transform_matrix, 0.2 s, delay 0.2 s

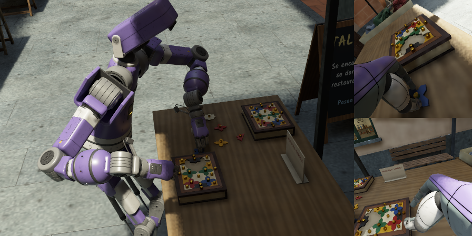R 336 -346 212, -5 71 -71, 100 6 0, 15, tips 15 26 124, 15 68 125, 6 44 74, -10 40 66. L 323 54 24, 0 0 -100, -52 85 0, 13, tips 15 -28 125, 15 -66 125, 7 -44 74, -10 -40 66. Base. Camera 798 -1457 1135, -30 80 -51, 95 30 -9
right matrix: -0.046 0.998 -0.046 0.336 0.704 0.065 0.708 -0.346 0.709 0.000 -0.705 0.212; gripper: 0.015; thumb: 0.015 0.026 0.124; index: 0.015 0.068 0.125; middle: 0.006 0.044 0.074; ring: -0.010 0.040 0.066
left matrix: -0.852 -0.523 -0.003 0.323 -0.523 0.852 0.001 0.054 0.002 0.003 -1.000 0.024; gripper: 0.013; thumb: 0.015 -0.028 0.125; index: 0.015 -0.066 0.125; middle: 0.007 -0.044 0.074; ring: -0.010 -0.040 0.066
base: 0.000 0.000 0.000

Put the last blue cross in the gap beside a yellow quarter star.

right matrix: -0.046 0.998 -0.046 0.335 0.703 0.065 0.708 -0.346 0.709 0.000 -0.705 0.212; gripper: 0.014; ring: -0.010 0.040 0.065
left matrix: -0.852 -0.524 -0.003 0.324 -0.524 0.852 0.001 0.054 0.002 0.003 -1.000 0.021; gripper: 0.008; thumb: 0.016 -0.034 0.125; index: 0.015 -0.062 0.125; middle: 0.007 -0.044 0.073
